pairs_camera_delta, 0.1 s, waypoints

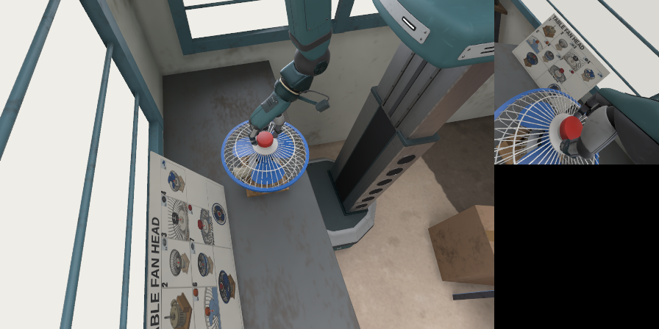R 49 -72 700, 4 52 85, -92 34 -17, 29, tips 14 16 124, 15 76 125, 7 45 63. Camera 779, -3 -51 -86

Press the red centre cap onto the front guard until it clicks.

position x=+0 y=-6 z=-9 rotation rx=-0.1 ry=-0.2 rz=-0.6 grip=+6 thumb thumb_x=+1 thumb_y=-3 thumb_z=+0 index index_x=+0 index_y=+5 index_z=+0 middle middle_x=+0 middle_y=+0 middle_z=+7
